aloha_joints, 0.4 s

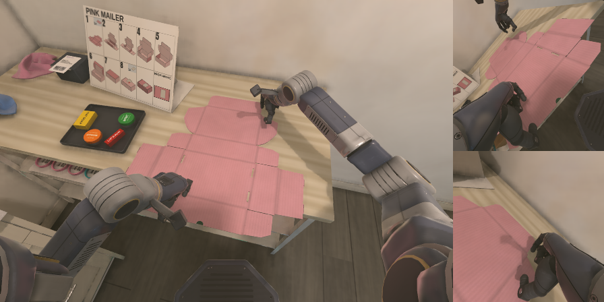R joints 30 59 -67 70 42 -62 31, 644 -134 48, -3 13 -99, 100 9 -2, 34, tips 15 13 109, 15 80 111, 6 44 74, -10 40 66, -21 39 60. L joints 85 32 -110 138 26 -95 17, 297 132 59, -14 8 -99, -87 46 17, 34, tips 16 -13 109, 15 -80 111, 6 -44 74, -10 -40 66, -21 -39 60. Torso joints 585. Base. Head 0 55. Camera 104 0 595, 57 0 -82, 0 -100 0
[1.476, 0.554, -1.919, 2.409, 0.447, -1.655, 0.301, 0.35, 0.016, -0.013, 0.109, 0.015, -0.080, 0.111, 0.006, -0.044, 0.074, -0.010, -0.040, 0.066, -0.021, -0.039, 0.060, 0.516, 1.027, -1.178, 1.213, 0.730, -1.082, 0.537, 0.35, 0.015, 0.013, 0.109, 0.015, 0.080, 0.111, 0.006, 0.044, 0.074, -0.010, 0.040, 0.066, -0.021, 0.039, 0.060, 0.585, 0.000, 0.000, 0.000, 0.002, 0.966]

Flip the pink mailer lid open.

[1.471, 0.551, -1.904, 2.410, 0.460, -1.666, 0.298, 0.36, 0.015, -0.013, 0.109, 0.015, -0.080, 0.111, 0.006, -0.043, 0.074, -0.010, -0.041, 0.066, -0.021, -0.040, 0.060, 0.245, 1.160, -1.081, 0.687, 0.928, -0.815, 0.272, 0.35, 0.015, 0.013, 0.109, 0.015, 0.080, 0.111, 0.006, 0.044, 0.075, -0.010, 0.041, 0.066, -0.020, 0.039, 0.060, 0.585, 0.000, 0.000, 0.000, 0.003, 0.966]
